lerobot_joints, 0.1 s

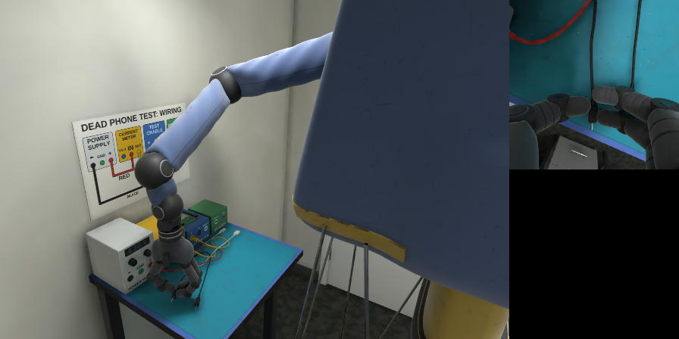R joints 76 1 -115 102 -68 -18 -18, 498 164 33, -2 -1 -100, -88 -47 2, 4, tips 0 -16 159, 15 7 160, -15 14 160. Torso joints 917. Camera -67 614 660, 53 -77 -35, -82 -57 1
{"j1.pos": 76.3, "j2.pos": 1.0, "j3.pos": -115.4, "j4.pos": 102.0, "j5.pos": -67.9, "j6.pos": -17.9, "j7.pos": -17.7, "grip.pos": 3, "thumb_x.pos": 0.0, "thumb_y.pos": -15.9, "thumb_z.pos": 158.8, "index_x.pos": 15.2, "index_y.pos": 6.8, "index_z.pos": 160.4, "middle_x.pos": -15.2, "middle_y.pos": 14.3, "middle_z.pos": 160.1, "t1.pos": 917.4}

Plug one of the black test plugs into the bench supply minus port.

{"j1.pos": 75.8, "j2.pos": 1.1, "j3.pos": -114.3, "j4.pos": 102.0, "j5.pos": -69.3, "j6.pos": -18.5, "j7.pos": -10.0, "grip.pos": 0, "thumb_x.pos": 0.0, "thumb_y.pos": -11.7, "thumb_z.pos": 157.0, "index_x.pos": 15.2, "index_y.pos": 3.8, "index_z.pos": 158.9, "middle_x.pos": -15.2, "middle_y.pos": 11.4, "middle_z.pos": 159.1, "t1.pos": 917.4}
